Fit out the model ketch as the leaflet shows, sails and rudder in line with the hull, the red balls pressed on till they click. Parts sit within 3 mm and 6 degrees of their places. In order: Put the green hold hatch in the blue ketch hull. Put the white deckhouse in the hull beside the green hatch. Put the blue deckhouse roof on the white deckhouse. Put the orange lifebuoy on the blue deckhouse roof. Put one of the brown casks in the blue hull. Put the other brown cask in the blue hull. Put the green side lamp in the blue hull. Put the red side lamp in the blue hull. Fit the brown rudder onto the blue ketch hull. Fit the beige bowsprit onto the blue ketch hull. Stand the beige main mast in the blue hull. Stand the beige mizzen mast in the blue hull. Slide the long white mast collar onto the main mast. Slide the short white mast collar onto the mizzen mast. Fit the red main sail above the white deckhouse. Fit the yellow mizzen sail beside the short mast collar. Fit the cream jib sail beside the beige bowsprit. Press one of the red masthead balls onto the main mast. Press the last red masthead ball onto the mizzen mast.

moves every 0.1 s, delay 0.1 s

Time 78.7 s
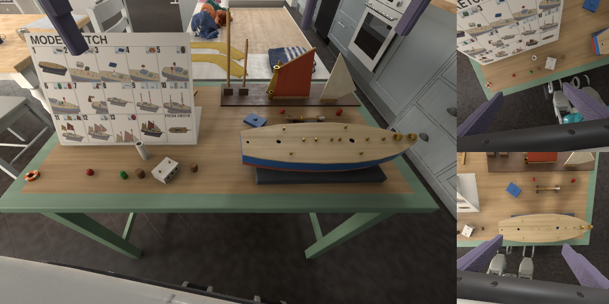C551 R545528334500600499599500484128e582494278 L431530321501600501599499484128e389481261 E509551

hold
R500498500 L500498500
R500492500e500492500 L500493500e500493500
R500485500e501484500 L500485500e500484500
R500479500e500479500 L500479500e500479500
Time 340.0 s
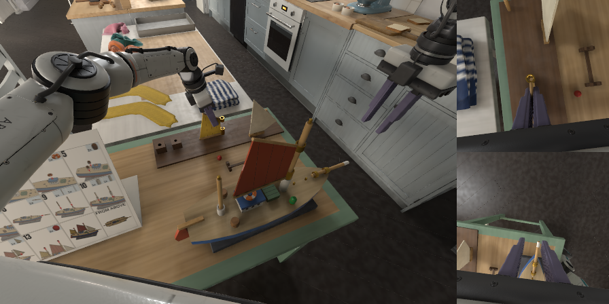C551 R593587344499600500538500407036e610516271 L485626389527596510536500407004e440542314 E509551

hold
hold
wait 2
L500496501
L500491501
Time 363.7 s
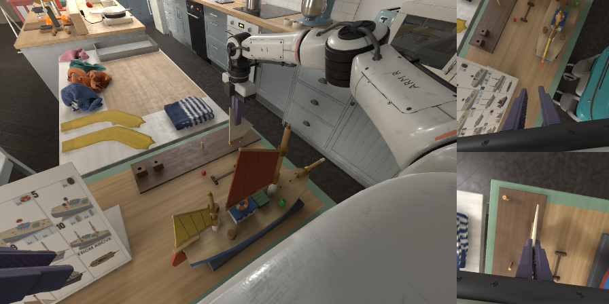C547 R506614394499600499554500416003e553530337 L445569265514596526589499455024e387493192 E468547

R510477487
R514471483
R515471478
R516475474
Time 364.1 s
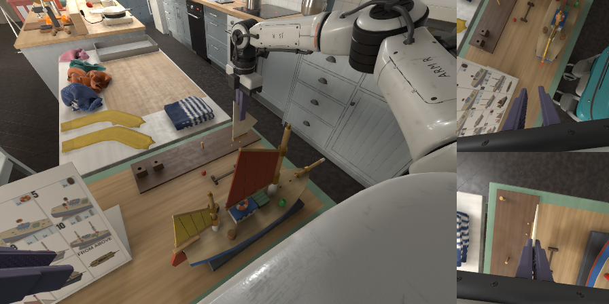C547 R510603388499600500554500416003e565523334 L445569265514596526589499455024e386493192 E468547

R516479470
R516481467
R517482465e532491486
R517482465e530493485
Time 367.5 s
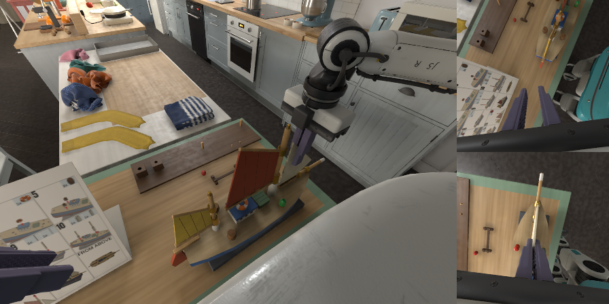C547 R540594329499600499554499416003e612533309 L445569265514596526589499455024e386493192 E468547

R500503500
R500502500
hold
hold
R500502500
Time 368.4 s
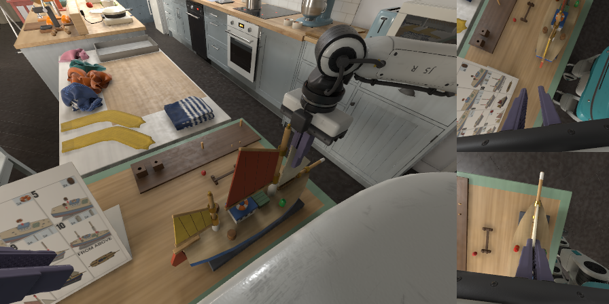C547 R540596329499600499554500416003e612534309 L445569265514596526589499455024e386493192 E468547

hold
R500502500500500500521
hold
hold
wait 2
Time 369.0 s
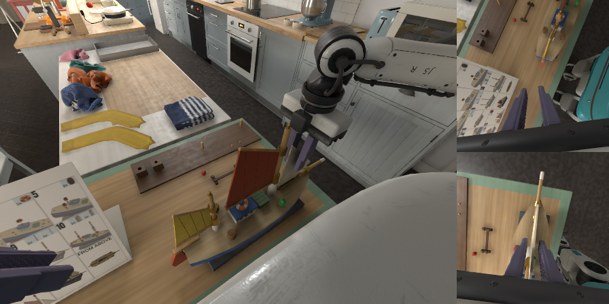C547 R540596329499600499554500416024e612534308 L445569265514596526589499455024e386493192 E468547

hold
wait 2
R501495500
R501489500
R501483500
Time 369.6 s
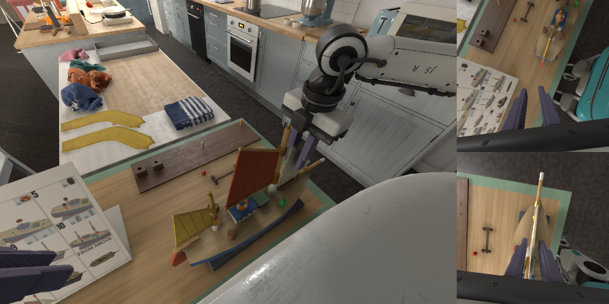C547 R540594329499600499554500416024e612534308 L445569265514596526589499455024e386493192 E468547

R501479501
R501482501
R501487501
R500492501
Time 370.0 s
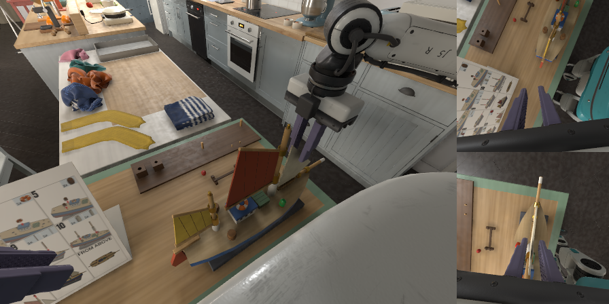C547 R540587329499600499554500416024e612532309 L445569265514596526589499455024e386493192 E468547

R500494501500500500508
R500488502
R499481504e496489503
R495475509500501499500
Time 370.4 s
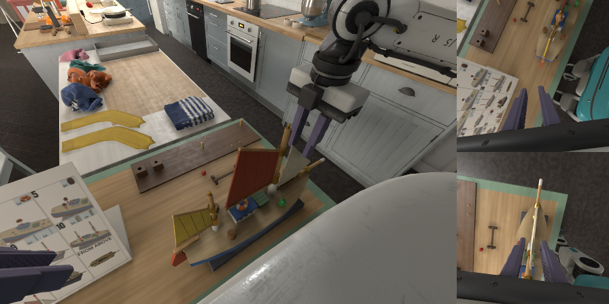C547 R540581330499600499554500416032e611530309 L445569265514596526589499455024e386493192 E468547

R489474514500502499500
R479484519500505500500
R470495523500507500500
R465502526500508500500
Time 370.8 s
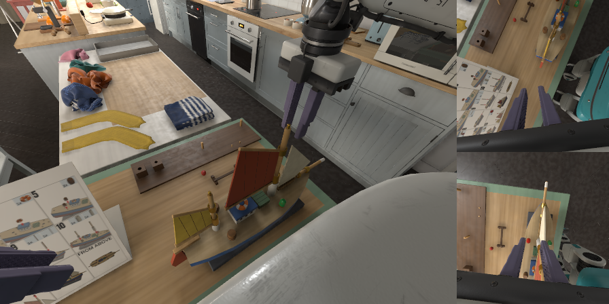C547 R532574338500600499548499413032e602520316 L445569265514596526589499455024e386493192 E468547

R464505527501508500500e467478518
R464509525501508501500e467482516
R465513520501509501500
R466521514501509501500
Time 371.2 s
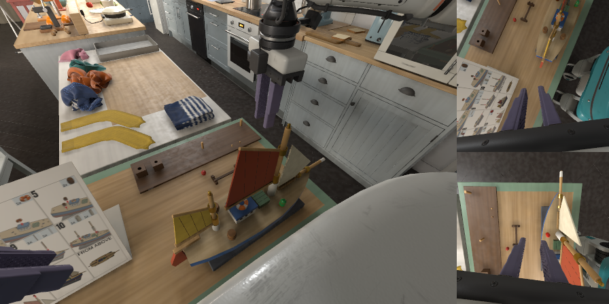C547 R516577348500600499537499407032e586512324 L445569265514596526589499455024e387493192 E468547

R466527510501509501500
R466530508501510501500
R467531508501510501500
R467531508500509501500
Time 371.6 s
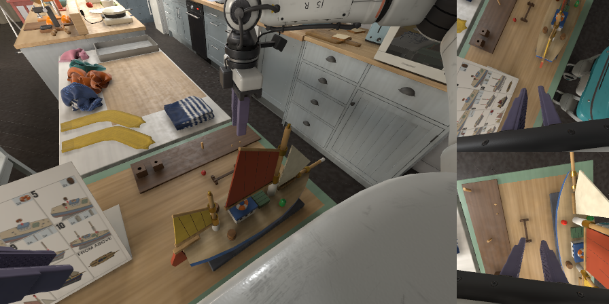C547 R501589352500600499523499403032e572512330 L445569265514596526589499455024e387493192 E468547

R467531507500509501500
R466532506501510501500e464507509
R467533506501509500500
R471535505501507500500
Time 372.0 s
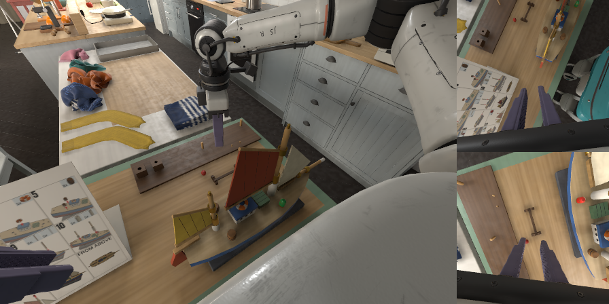C547 R486603355500600499509499400032e555516334 L445569265514596526589499455024e386493192 E468547

R476538503501505501500
R482541501
R487542501
R490537501
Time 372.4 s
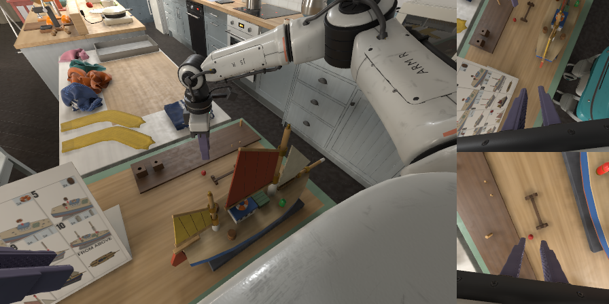C547 R478621356500600500505500400032e545526336 L445569265514596526589499455024e386493192 E468547

R491530501
R493522501
R496515501
R498508501
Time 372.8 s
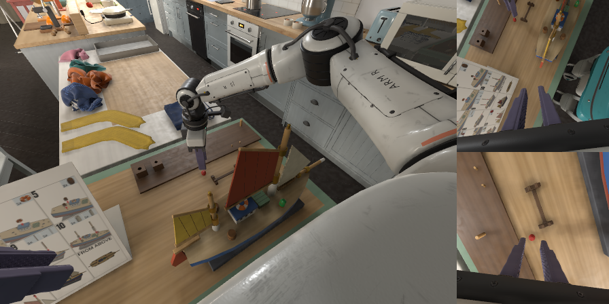C547 R475630356500600500505500400032e541531336 L445569265514596526589499455024e387493192 E468547

R499504500
R499502500
hold
hold
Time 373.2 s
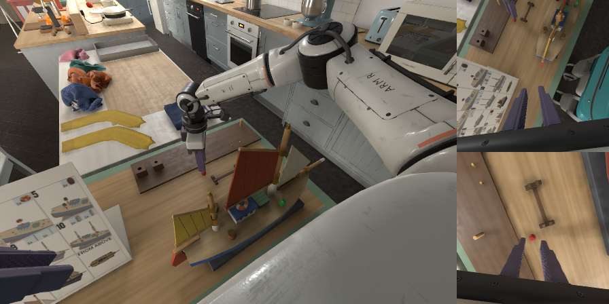C547 R474632356499600500505500400032e539533336 L445569265514596526589499455024e386493192 E468547

hold
R500506501500500500496
R500512501
R500515500
R500514500500500500506
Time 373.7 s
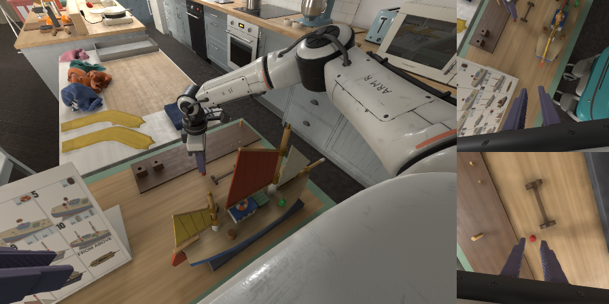C547 R474636356499600500505500400032e538535336 L445569265514596526589499455024e386493192 E468547

R500514500e495506500
R500515500e495506499
R499515500e495508499
R500514500e497508499
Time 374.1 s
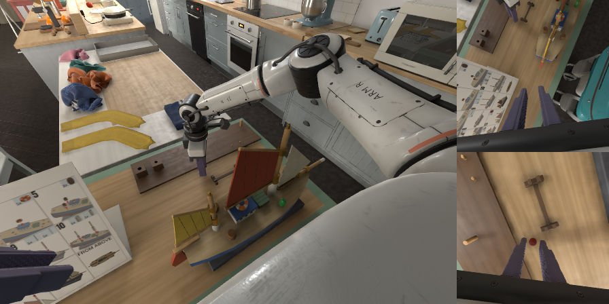C547 R474642356500600500505500400028e536538335 L445569265514596526589499455024e387493192 E468547

R500508500
hold
hold
hold
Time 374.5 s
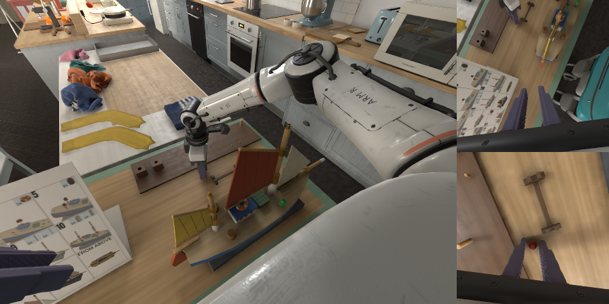C547 R474645356499600500505500400028e536540335 L445569265514596526589499455024e386493192 E468547

hold
hold
R500500500500501500472
hold
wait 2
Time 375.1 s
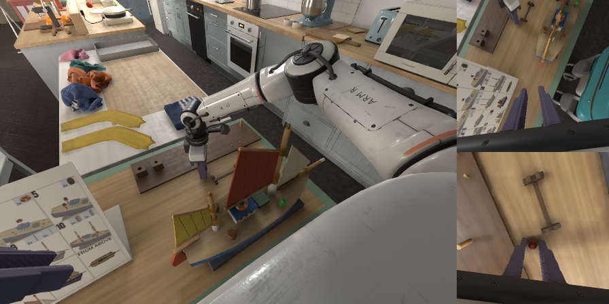C547 R474645356499600500504500400017e536540335 L445569265514596526589499455024e386493192 E468547

hold
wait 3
R500496500
R500490500
R500484501
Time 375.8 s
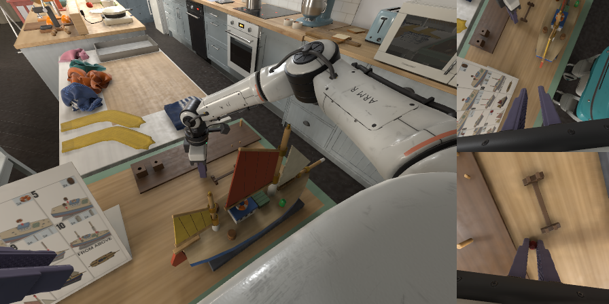C547 R474643356499600500504500400017e536538335 L445569265514596526589499455024e386493192 E468547

R500482501
R500484500
R500487501
R500492501
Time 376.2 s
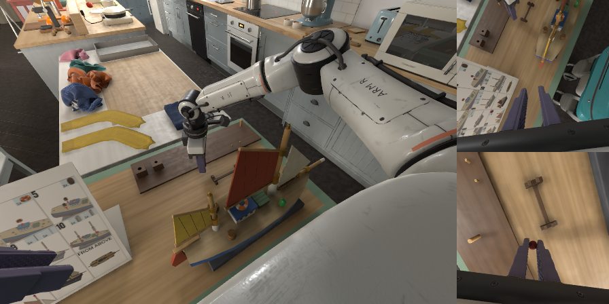C547 R474636357499600500504500400017e538535336 L445569265514596526589499455024e386493192 E468547

R500495500499499500500
R502490499500498500500
R504480500500498500500
R508469499500497500500
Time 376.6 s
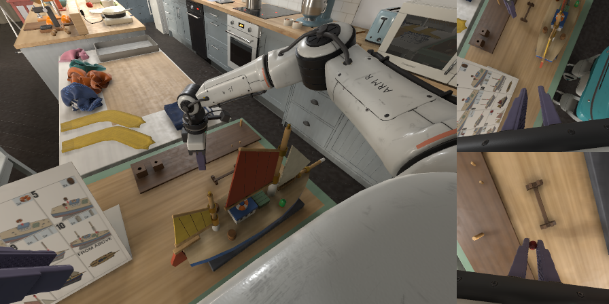C547 R475631356499600500506500400017e540532336 L445569265514596526589499455024e386493192 E468547

R511460499500495500500
R512456499500495500500
R511456499499495499500e516476497
R511458500499495499500e514478496
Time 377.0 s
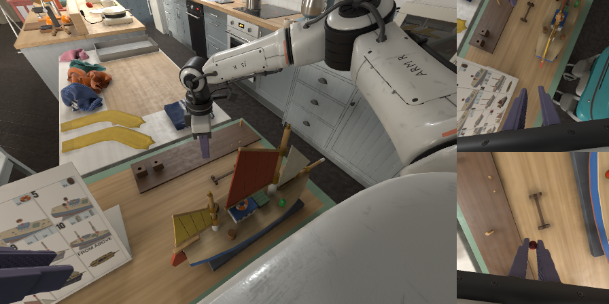C547 R480612356499600500514500401017e549522335 L445569265514596526589499455024e386493192 E468547

R512458500499494499500e515480495
R515458497499492499500
R518459493500490500500
R519460492500489500500
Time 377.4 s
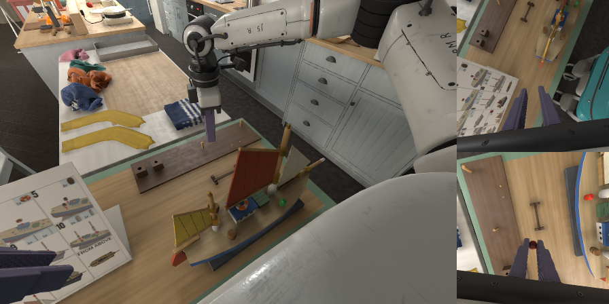C547 R486594355499600500525500403017e558513333 L445569265514596526589499455024e386493192 E468547

R519460491499488499500
R520461491499488499500
R521462493500488499500
R522463493500488499500e519488490
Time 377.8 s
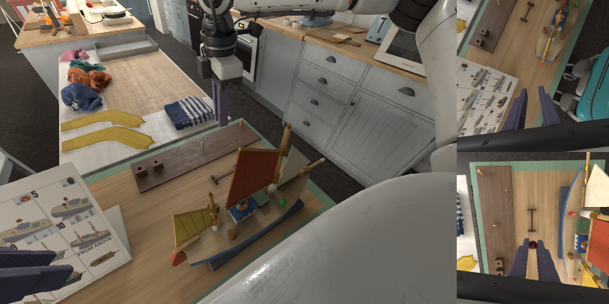C547 R495577351499600500543500410017e568508330 L445569265514596526589499455024e386493192 E468547

R521463493499488499500e518488490
R520463491499488499500e517490491
R520464489500488499500
R521470483500487499500
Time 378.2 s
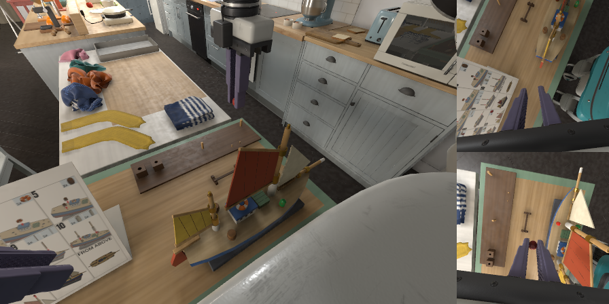C547 R504560347499600500559500419017e576504325 L445569265514596526589499455024e386493192 E468547

R522478477500485499500
R523485473500484498500
R523489471500483498500
R523492470499484498500e520502490
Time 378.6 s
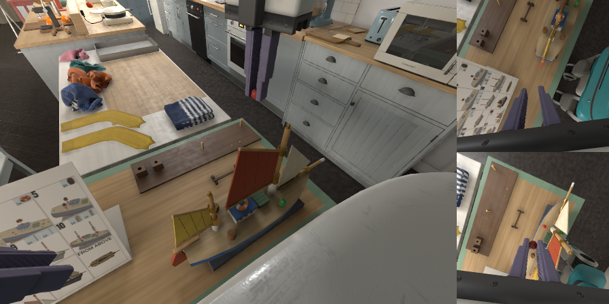C547 R515553336501600501577500436017e585505321 L445569265514596526589499455024e386493192 E468547

R522494469499486498500
R519499473500492498500
R516504478
R512505483
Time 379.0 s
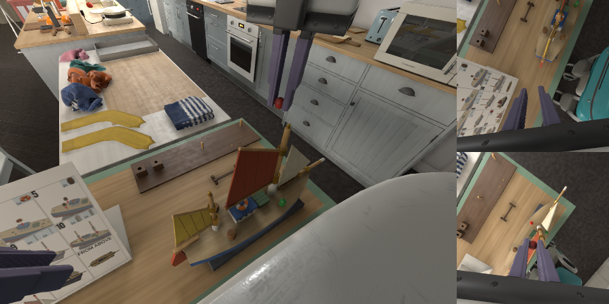C547 R523552325503600502584499446017e593507318 L445569265514596526589499455024e386493192 E468547

R508504487499500500500
R505503492
R503502496
hold
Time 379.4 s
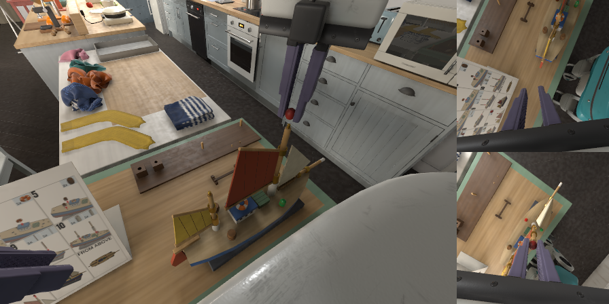C547 R526553321503600501584498446017e595509317 L445569265514596526589499455024e386493192 E468547

hold
hold
R500502499
R500504499
R500505499
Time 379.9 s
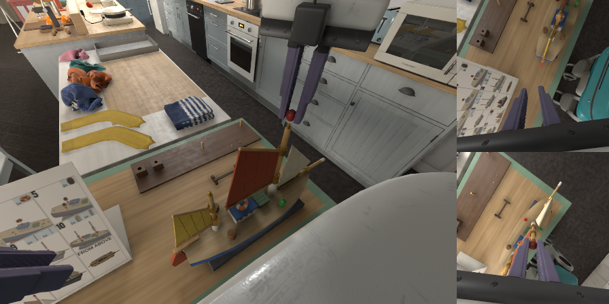C547 R526554321503600501584498446017e595509317 L445569265514596526589499455024e386493192 E468547

R500504499
hold
hold
R500500500
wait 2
R500501500
R500502500
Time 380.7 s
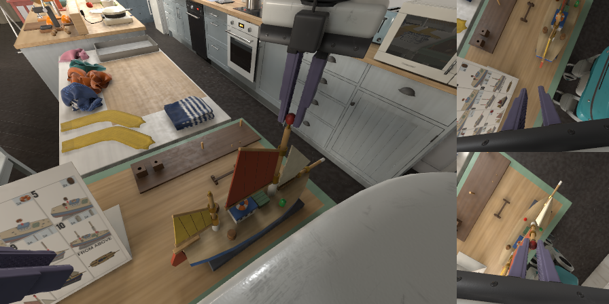C547 R526555320503600501584498446017e596510317 L445569265514596526589499455024e386493192 E468547

R500503500
R500503500
R501503500
R501503500
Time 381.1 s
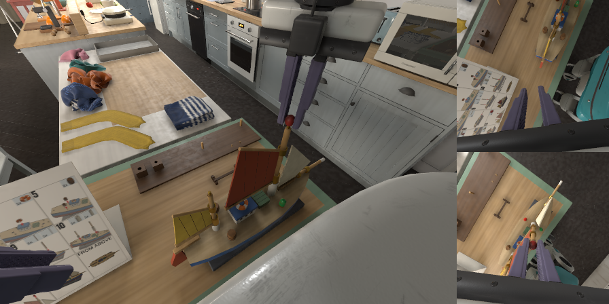C547 R526556320503600501584498446017e596510317 L445569265514596526589499455024e386493192 E468547

R501503500
R500503500
R500502500
hold
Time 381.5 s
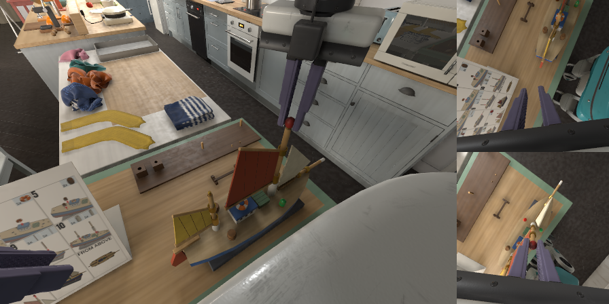C547 R526558320503600501584498446017e596511317 L445569265514596526589499455024e386493192 E468547

hold
R500501499
hold
R500501500
R500501501
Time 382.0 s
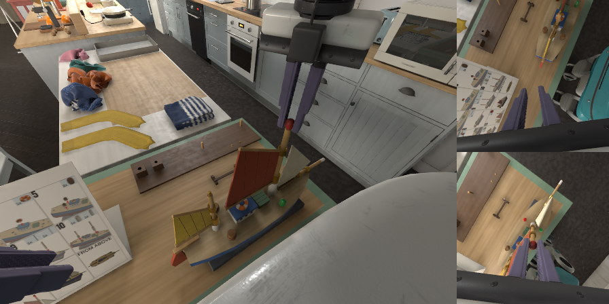C547 R526558320503600501584498446017e596511317 L445569265514596526589499455024e386493192 E468547

hold
R500501500
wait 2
R500502500
hold
R500503500
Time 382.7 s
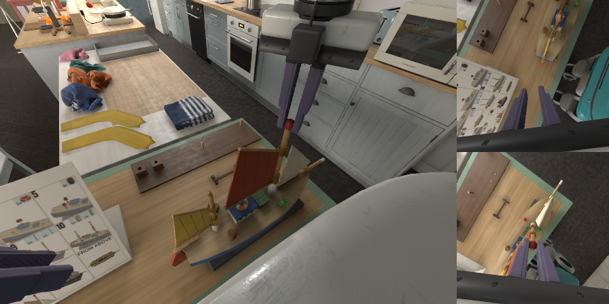C547 R526558320503600501584498446017e596511317 L445569265514596526589499455024e386493192 E468547

hold
R500503500
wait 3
R501505501
hold
R501506500
hold
hold
R501507501
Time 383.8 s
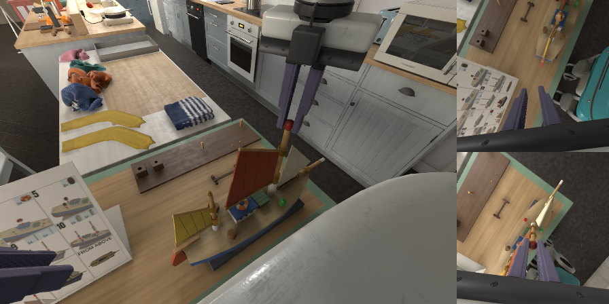C547 R526558320503600501584499446017e597511317 L445569265514596526589499455024e387493192 E468547

R501508501
R501509501
hold
R501509501
hold
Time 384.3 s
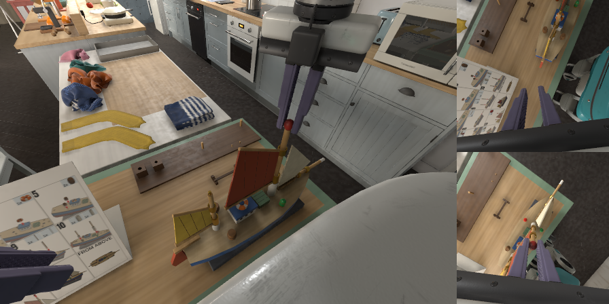C547 R526559321502600501584499446017e597512318 L445569265514596526589499455024e387493193 E468547

hold
hold
R502506500e502499498
R502504500
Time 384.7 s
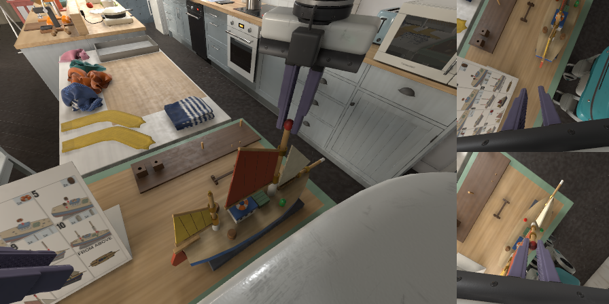C547 R526559320503600501584499446017e597511317 L445569265514596526589499455024e387493192 E468547

R501502500
R500501501
R500500500
R500499500
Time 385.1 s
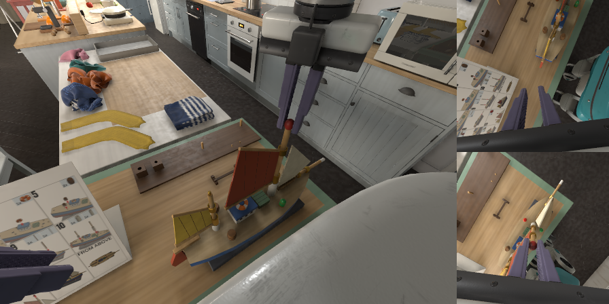C547 R526559320503600501584498446017e597511317 L445569265514596526589499455024e386493192 E468547

R500498500
R500497500
hold
hold
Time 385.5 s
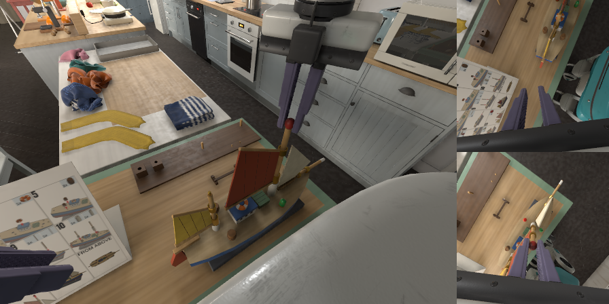C547 R526558320503600501584498446017e597511317 L445569265514596526589499455024e386493192 E468547

hold
R500501500
R500502500
R501503500
R501504500
R500503500
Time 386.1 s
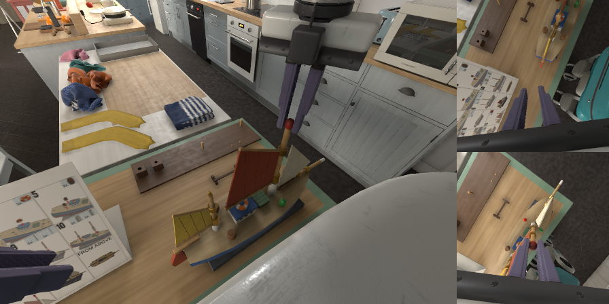C547 R526559320503600501584498446017e597511317 L445569265514596526589499455024e386493192 E468547

R500503500
hold
hold
R501503500499500500517
hold
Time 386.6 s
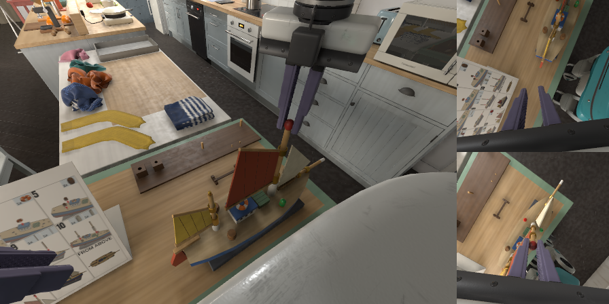C547 R526559320503600501584498446017e597511317 L445569265514596526589499455024e386493192 E468547

hold
hold
hold
hold
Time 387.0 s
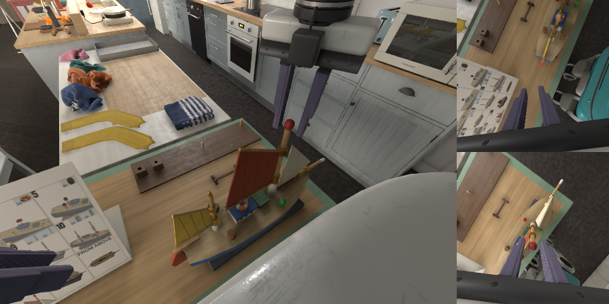C547 R526560320503600500584498446034e597511317 L445569265514596526589499455024e386493192 E468547

hold
hold
R501494502
R503488503
R503485504
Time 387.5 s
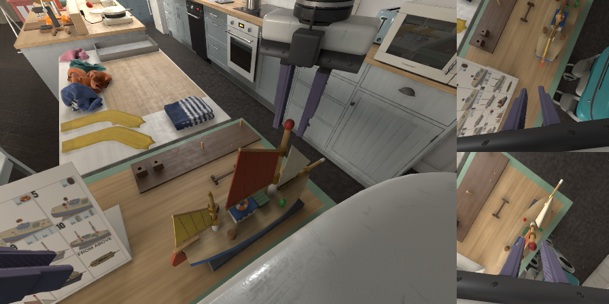C547 R527558321503600500584498446034e597511317 L445569265514596526589499455024e386493192 E468547

R503486504
R506490506499500501500
R511495508498500502500
R518499512497500503500
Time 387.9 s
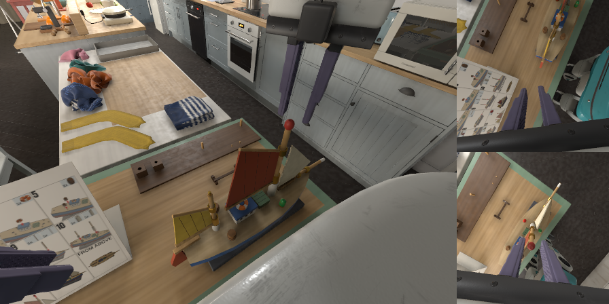C547 R529553323501600499584498446034e599512316 L445569265514596526589499455024e387493192 E468547

R524501515496500504500
R525503515496500504500
R525506514497500502500
R522507513498500501500
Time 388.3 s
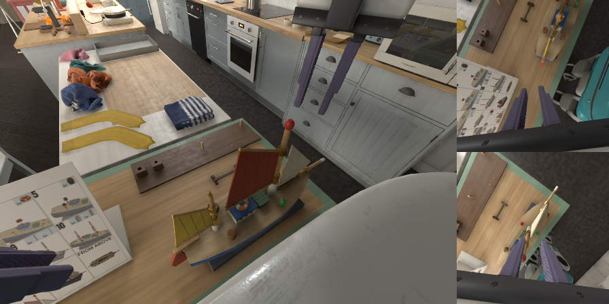C547 R539554329495600493584500446034e606521312 L445569265514596526589499455024e386493192 E468547

R518507511498500501500e510509492
R514505508e507503493
R510503506e505501495
R506502504500500500500e503500497
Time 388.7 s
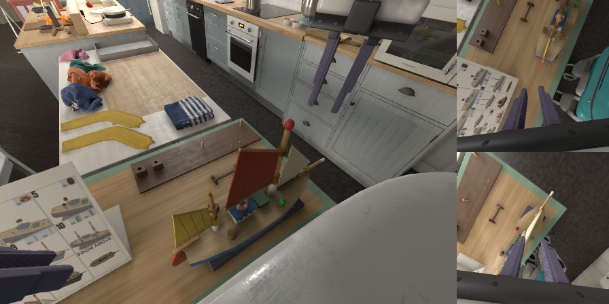C547 R546556333494599491585500447034e610524309 L445569265514596526589499455024e386493192 E468547

R503501502
hold
hold
hold
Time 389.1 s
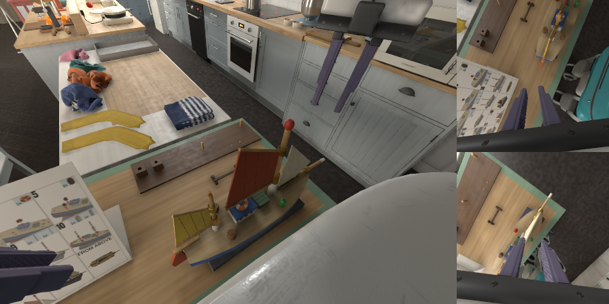C547 R548557334494599491585500447034e610524309 L445569265514596526589499455024e386493192 E468547

L491503497499499500508
L481508494498499501500
L470515490496498502500
L463521486495498502500
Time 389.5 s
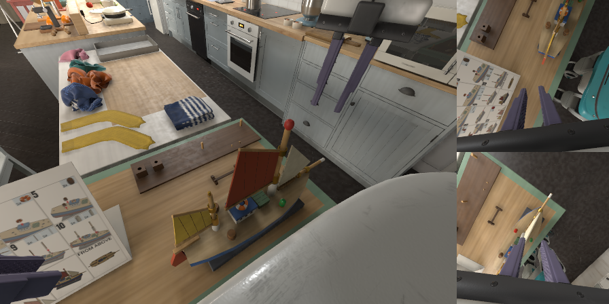C547 R548557334494599491585500447034e610524309 L438573262512597523590499456032e383498188 E468547

L459522486495497502500
L458522486495497503500
L458522486495497504500e491530483
L460523486495497503500e492533484
